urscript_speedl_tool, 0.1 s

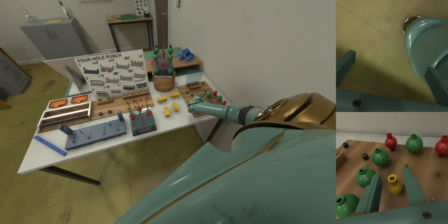R 280 585 586, 61 40 68, 74 0 -67, 33. L -293 669 -246, 0 100 0, 79 0 62, 110. Base. Head -38 51. Camera 1418, 0 78 63, 100 0 0

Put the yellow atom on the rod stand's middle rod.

speedl(in_tool([-0.044, 0.003, 0.019, 0.00, 0.00, 0.00]), a=5) # right
rq_move(178) # right
speedl(in_tool([0.000, 0.000, 0.000, 0.00, 0.00, 0.00]), a=5) # left
rq_move(0) # left
set_base([0.000, 0.000, 0.00])
set_head([0.00, 0.00])
